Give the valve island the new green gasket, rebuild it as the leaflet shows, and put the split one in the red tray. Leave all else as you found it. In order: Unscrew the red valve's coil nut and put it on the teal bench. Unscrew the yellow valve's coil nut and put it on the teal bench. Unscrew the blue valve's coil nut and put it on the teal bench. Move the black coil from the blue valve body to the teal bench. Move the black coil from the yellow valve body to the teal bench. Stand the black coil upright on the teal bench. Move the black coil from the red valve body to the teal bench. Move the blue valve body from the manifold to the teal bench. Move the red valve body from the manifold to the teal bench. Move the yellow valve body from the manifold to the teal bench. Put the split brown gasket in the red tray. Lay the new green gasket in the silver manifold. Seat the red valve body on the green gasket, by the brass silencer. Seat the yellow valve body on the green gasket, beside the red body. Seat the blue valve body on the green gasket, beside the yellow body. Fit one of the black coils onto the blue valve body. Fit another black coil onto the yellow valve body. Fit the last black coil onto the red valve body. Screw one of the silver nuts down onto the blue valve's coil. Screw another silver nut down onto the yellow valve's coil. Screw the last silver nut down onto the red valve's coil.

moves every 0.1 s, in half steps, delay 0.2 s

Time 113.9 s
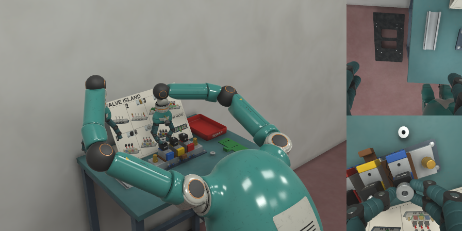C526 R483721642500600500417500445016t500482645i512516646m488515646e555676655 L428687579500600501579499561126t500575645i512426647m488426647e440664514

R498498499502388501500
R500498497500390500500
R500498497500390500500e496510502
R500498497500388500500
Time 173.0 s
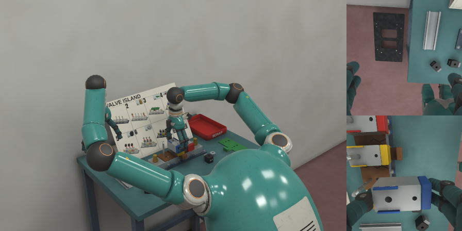C526 R499721625499600501561501421070t500454645i512541647m488541647e564675659 L428687579500600501579499561126t500575645i512426647m488426647e440664514

R542574457
R528574474
R513556488
R504532495498500499500
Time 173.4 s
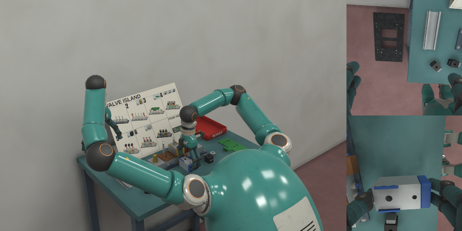C526 R511737613499600501560501420070t500454645i512541647m488541647e566679662 L428687579500600501579499561126t500575645i512426647m488426647e440664514

R500514497
hold
hold
hold
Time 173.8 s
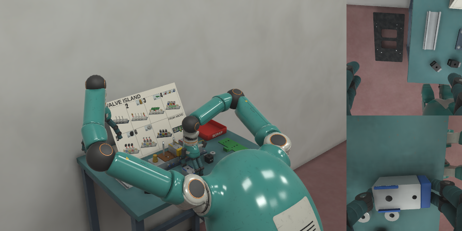C526 R513746611500600500560500420070t500454645i512541647m488541647e565683664 L428687579500600501579499561126t500575645i512426647m488426647e440664514

R499500502
R499502502
R500504500
R500508500
R500498500
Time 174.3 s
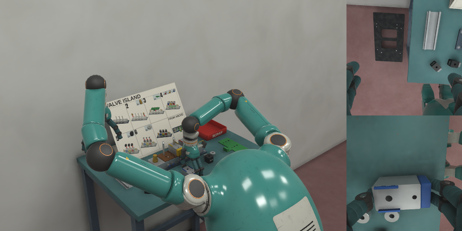C526 R513746611500600500560500420070t500454645i512541647m488541647e565684664 L428687579500600501579499561126t500575645i512426647m488426647e440664514

R500498500
hold
hold
hold
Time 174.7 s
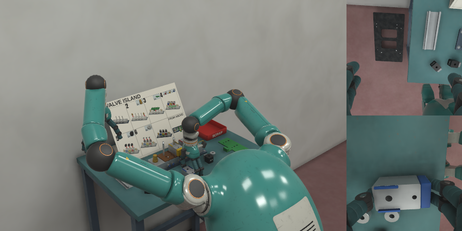C526 R513746611500600500560500420070t500454645i512541647m488541647e565684664 L428687579500600501579499561126t500575645i512426647m488426647e440664514

hold
Rt500525496i500480497m500481497
Rt500511499i500492499m500492499
Rt500499500i500501500m500501500
R500498500t500498500i500502500m500502500
R500482500t500497500i500503500m500503500
R502464501t500497500i500504500m500504500
R500448503t500491500i500512500m500512500
R499438507t500487500i500516500m500516500
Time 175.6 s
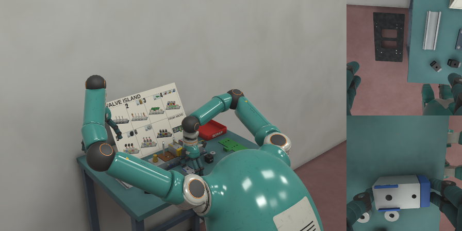C526 R512745611500600500560500420075t500451645i512543647m488543647e565683664 L428687579500600501579499561126t500575645i512426647m488426647e440664514

R498432517t500491500
R498430533t500496500e524470497
R497434553e533474502
R494444571e534484506
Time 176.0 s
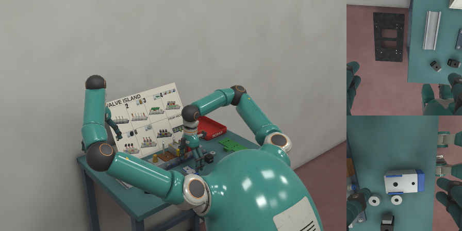C526 R512730614500600500560500420103t500439646i512559647m488559647e569676663 L428687579500600501579499561126t500575645i512426647m488426647e440664514

R494458590
R492468604
R491472608
R491480606
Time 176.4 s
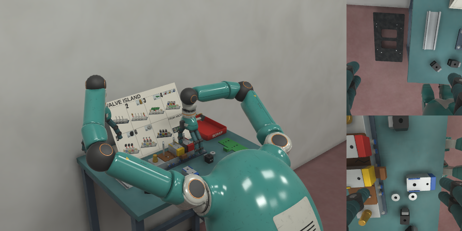C526 R511719631500600499560500420104t500439646i512560647m488560647e577675665 L428687579500600501579499561126t500575645i512426647m488426647e440664514

R493506594e515514510
R494534577e514520512
R495546546e511524512
R497544519e508520509
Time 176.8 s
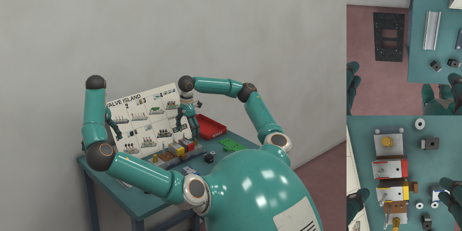C526 R510716650500600499560499420104t500439646i512560647m488560647e580678667 L428687579500600501579499561126t500575645i512426647m488426647e440664514

R500526503
hold
hold
hold
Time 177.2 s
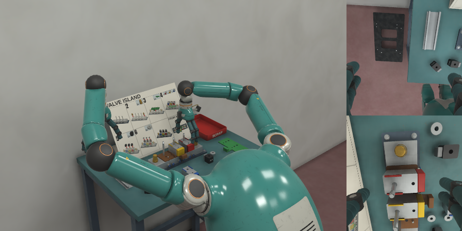C526 R510725657500600500561500420104t500439646i512560647m488560647e581682669 L428687579500600501579499561126t500575645i512426647m488426647e440664514

R500514500t500510500i500492500m500492500
R500528500t500513500i500488500m500488500
R502538501i500488500m500488500
R502540501t500506500i500488500m500488500
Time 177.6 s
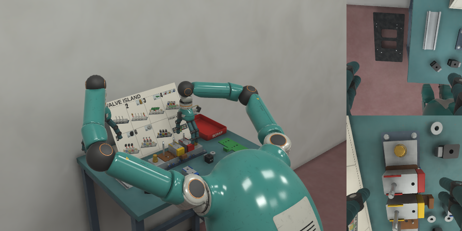C526 R510727656500600500560500420095t500444646i512556647m488556647e581683669 L428687579500600501579499561126t500575645i512426647m488426647e440664514

R500536500t500503500i500489500m500489500
R498528499t500504500i500495500m500495500
R500516497t500506500i500501500m500501500
R503506497t500501500i500496500m500496500
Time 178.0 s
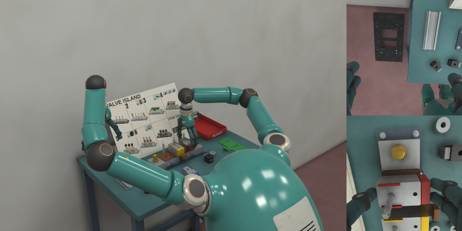C526 R510735656500600500560500420074t500452646i512543647m488543647e582687671 L428687579500600501579499561126t500575645i512426647m488426647e440664514

Rt500512499i500487499m500487499
R503500497t500523497i500479497m500480497
Rt500528496i500479497m500479497
Rt500531494i500477496m500477496
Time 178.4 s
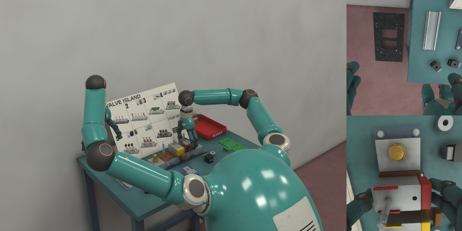C526 R510736656500600500560500420071t500452646i512541647m488541647e582687671 L428687579500600501579499561126t500575645i512426647m488426647e440664514

R500498500
R500484500
R500466500t500530495
R500452500e499474492
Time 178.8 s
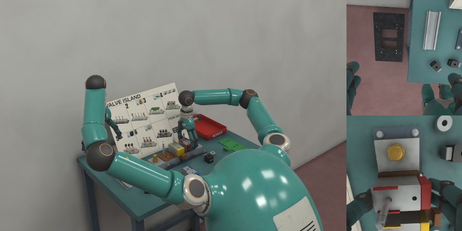C526 R510735656500600500560500420070t500454645i512540646m488540646e582687671 L428687579500600501579499561126t500575645i512426647m488426647e440664514

R500446500e498472490
R500444500e501472490
R500444500
R501442498
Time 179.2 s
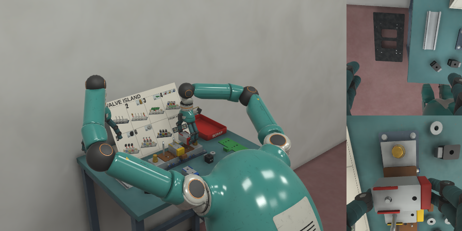C526 R510724656500600500560500420070t500454645i512540646m488540646e582681669 L428687579500600501579499561126t500575645i512426647m488426647e440664514

R502446494
R515460479
R531480461
R544516443e537496506
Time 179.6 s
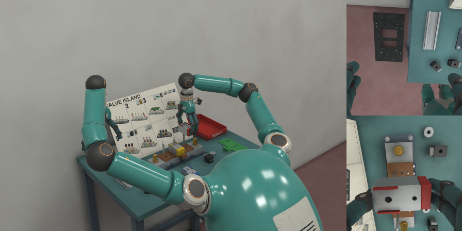C526 R511713654500600500560500420070t500454645i512540646m488540646e581677667 L428687579500600501579499561126t500575645i512426647m488426647e440664514

R553546429
R560562425500500500500
R558564426
R552570434e520514507
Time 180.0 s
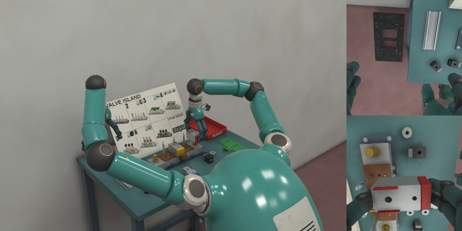C526 R521719642500600500560500420070t500454645i512540646m488540646e587677668 L428687579500600501579499561126t500575645i512426647m488426647e440664514

R543574444e512518508
R528578461e503522508
R517576477
R508558488
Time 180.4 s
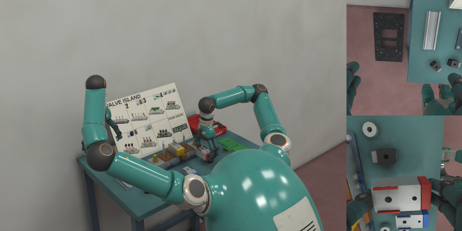C526 R531737628499600501560501420070t500454645i512540646m488540646e592682671 L428687579500600501579499561126t500575645i512426647m488426647e440664514

R503534497
R500514500
R500504500
hold
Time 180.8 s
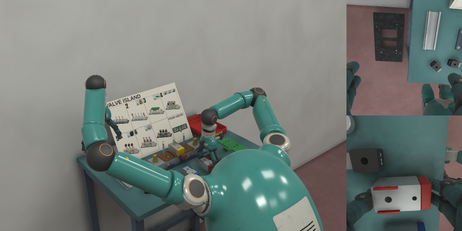C526 R533746626500600500561500420070t500454645i512540646m488540646e591686672 L428687579500600501579499561126t500575645i512426647m488426647e440664514

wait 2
R500500500
R500502500
R500506500
R500508500
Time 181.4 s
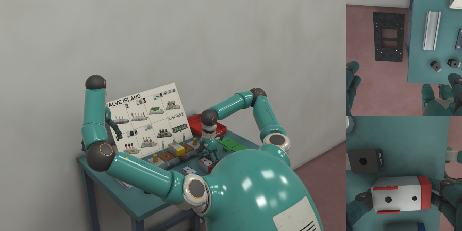C526 R533746626500600500561500420070t500454645i512540646m488540646e591686672 L428687579500600501579499561126t500575645i512426647m488426647e440664514

R500510500
R500498500
R500498500
hold
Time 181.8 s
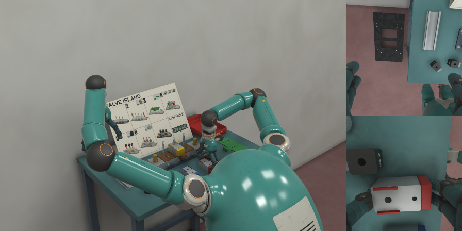C526 R533747626500600500561500420070t500454645i512540646m488540646e591686672 L428687579500600501579499561126t500575645i512426647m488426647e440664514

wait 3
R500500500t500521498i500484498m500484498
Rt500506500i500495500m500495500
Rt500499500i500501500m500501500
R500498500t500498500i500502500m500502500
R500482500t500497500i500503500m500503500
R499464502t500496500i500505500m500505500
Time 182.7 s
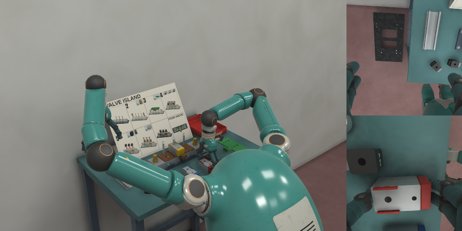C526 R533747626500600500561500420073t500451645i512542647m488542647e591686672 L428687579500600501579499561126t500575645i512426647m488426647e440664514

R492446506t500488500i500514500m500514500
R482432511i500516500m500516500
R465428520t500493500
R447432531e472472486
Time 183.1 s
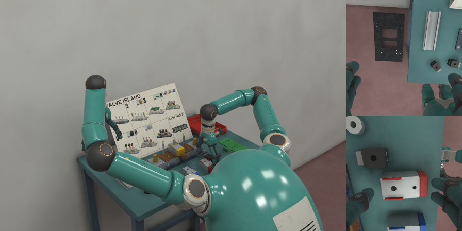C526 R531736628500600500560500420096t500441646i512554647m488554647e591682671 L428687579500600501579499561126t500575645i512426647m488426647e440664514

R429440542
R419444549
R414448550
R414454550e436486476
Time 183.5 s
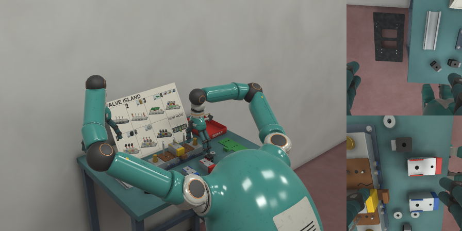C526 R519723635500600500561500420103t500439646i512560647m488560647e586678668 L428687579500600501579499561126t500575645i512426647m488426647e440664514

R423480547e442494479
R434512540e452508485
R459536526
R484540510
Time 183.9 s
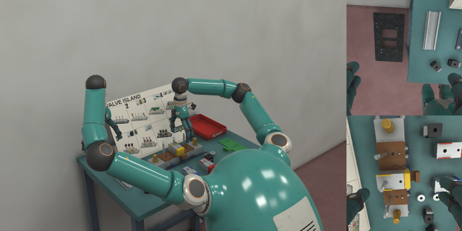C526 R501716645500600500561499420104t500439646i512560647m488560647e572676664 L428687579500600501579499561126t500575645i512426647m488426647e440664514

R497526503
R500508500
hold
hold
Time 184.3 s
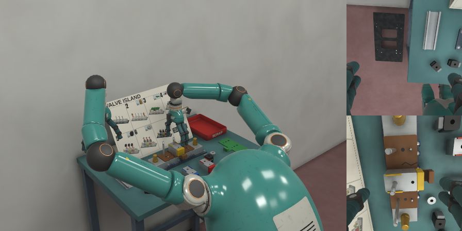C526 R498723648500600500561500420104t500439646i512560647m488560647e568680664 L428687579500600501579499561126t500575645i512426647m488426647e440664514

R500514500t500505500i500496500m500496500
R500528500t500513500i500488500m500488500
R500540500
R500540500i500488500m500488500
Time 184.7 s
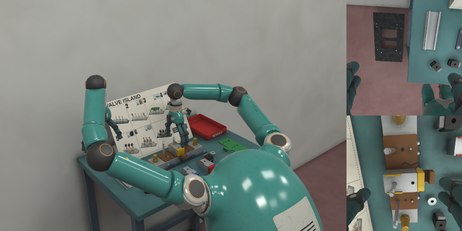C526 R498725647500600500560500420099t500442646i512558647m488558647e569680664 L428687579500600501579499561126t500575645i512426647m488426647e440664514

R500536500t500504500i500488500m500488500
R500528500t500503500i500495500m500495500
R501516498t500505500i500501500m500501500
R503506497t500496500i500499500m500499500
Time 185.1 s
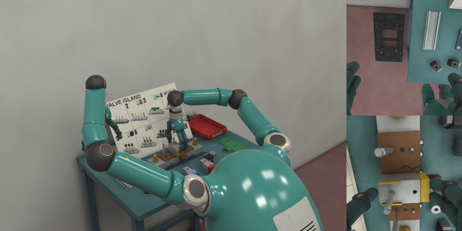C526 R498733647500600500561500420074t500452646i512544647m488544647e569685666 L428687579500600501579499561126t500575645i512426647m488426647e440664514

Rt500506500i500491499m500491499
R503500497t500519498i500482498m500482498
Rt500528496i500478497m500478497
Ri500480497m500480497
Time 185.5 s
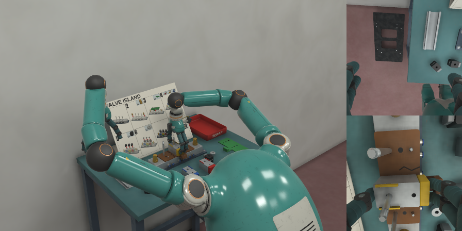C526 R498734647500600501560501420071t500452646i512540646m488541646e569686666 L428687579500600501579499561126t500575645i512426647m488426647e440664514

R500496500t500531494i500477496m500477496
R500482500e501486496
R500468500e501478493
R500456500t500530495e499476492
R500448500
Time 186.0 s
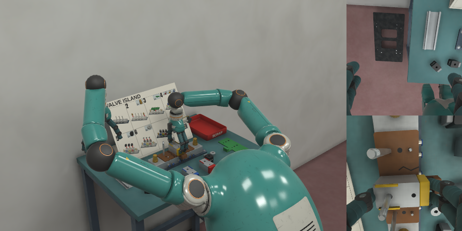C526 R498732647500600500561500420070t500453645i512540646m488540646e569683666 L428687579500600501579499561126t500575645i512426647m488426647e440664514

R500444500
R500446500
R500446500
R503446497
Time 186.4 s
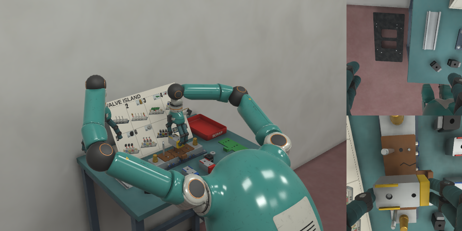C526 R498721647500600500560500420070t500453645i512540646m488540646e569678663 L428687579500600501579499561126t500575645i512426647m488426647e440664514

R513452485
R527466468e515476495
R544500448e530484505
R557532433e539500515
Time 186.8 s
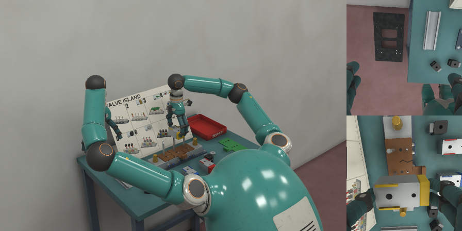C526 R500710645500600500560500420070t500453645i512540646m488540646e570674662 L428687579500600501579499561126t500575645i512426647m488426647e440664514

R564550429e535510517
R563554430e529512515
R555562436e521514513
R546568447e511520512
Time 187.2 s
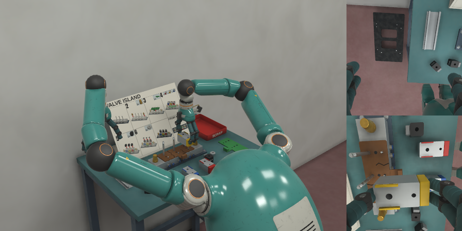C526 R511716632499600501560501420070t500453645i512540646m488540646e576674664 L428687579500600501579499561126t500575645i512426647m488426647e440664514

R534576461e502526513
R523578473e498528511
R513572485e497528510
R507560492
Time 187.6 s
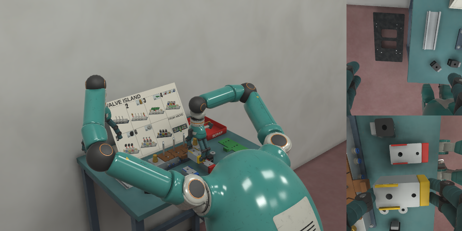C526 R521731621499600501560501420070t500453645i512540646m488540646e579678667 L428686579500600501579499561126t500575645i512426647m488426647e440664514

R503540497
R500522500
R500510500
hold
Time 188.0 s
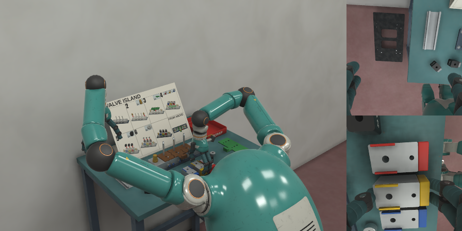C526 R523744618500600500560500420070t500453645i512540646m488540646e578684669 L428687579500600501579499561126t500575645i512426647m488426647e440664514

hold
Rt500523497i500482497m500482497
Rt500508500i500494500m500494500
Rt500499500i500501500m500501500
R499498502t500498500i500502500m500502500
R499484502t500497500i500503500m500503500
R500470500t500496500i500504500m500504500
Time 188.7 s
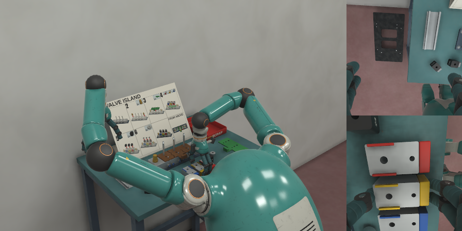C526 R523745618500600500561500420072t500452645i512541647m488541647e577684669 L428687579500600501579499561126t500575645i512426647m488426647e440664514

R500464500t500492500i500511500m500511500
R501466498t500495500
R500480500t500498500
R500492500t500501500
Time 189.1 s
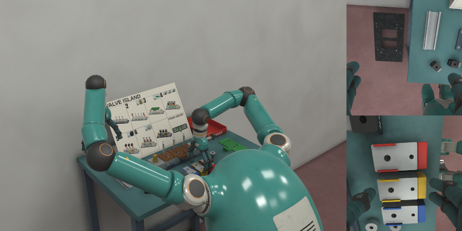C526 R523739619500600500561500420087t500445645i512549647m488549647e578681668 L428687579500600501579499561126t500575645i512426647m488426647e440664514

hold
hold
R499482502t500506500i500496500m500496500
R495464506t500513500i500488500m500488500
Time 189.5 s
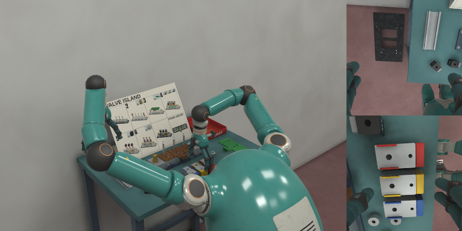C526 R523737618500600500561500420091t500446645i512553647m488553647e578681668 L428687579500600501579499561126t500575645i512426647m488426647e440664514

R480450520i500488500m500488500e502478491
R465448538i500488500m500488500e498478490
R445466558t500503500i500488500m500488500
R434488570t500503500i500488500m500488500
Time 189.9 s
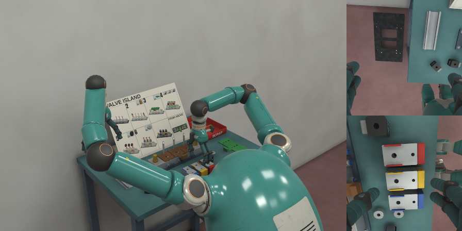C526 R520729622500600500560500420069t500457645i512543647m488543647e579677666 L428687579500600501579499561126t500575645i512426647m488426647e440664514

R443502560t500506500i500488500m500488500
R462504541t500511500i500495500m500495500
R482504518t500512500i500495500m500495500
Rt500502500
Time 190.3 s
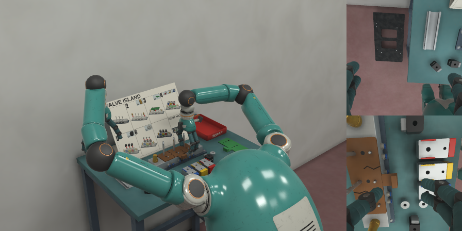C526 R508726634500600500561500420050t500462646i512529647m488529647e574680666 L428687579500600501579499561126t500575645i512426647m488426647e440664514

R500500500t500509498i500489498m500489498
Rt500503500i500499500m500499500
Rt500513497i500493498m500493498
R500502500t500502501i500498501m500498501
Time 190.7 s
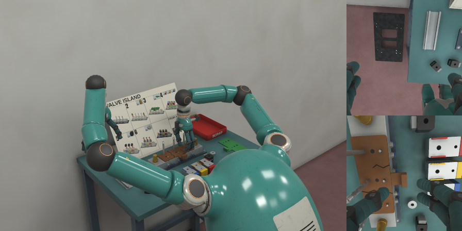C526 R506726636500600500561500420038t500470645i512525646m488525646e573680666 L428687579500600501579499561126t500575645i512426647m488426647e440664514

R500514500t500503501i500497501m500497501
R499528502t500502501i500497501m500497501e500508503
R499538502t500504500i500496500m500496500e497512503
R499542502t500505500i500495500m500495500e500516506
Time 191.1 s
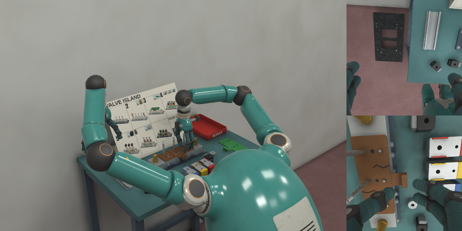C526 R506727636500600500560500420026t500477645i512520646m488520646e573681666 L428687579500600501579499561126t500575645i512426647m488426647e440664514

R500538500t500504500i500495500m500495500
R500528500t500504500i500495500m500495500
R500516500t500504500i500495500m500495500
Rt500504500i500499500m500499500
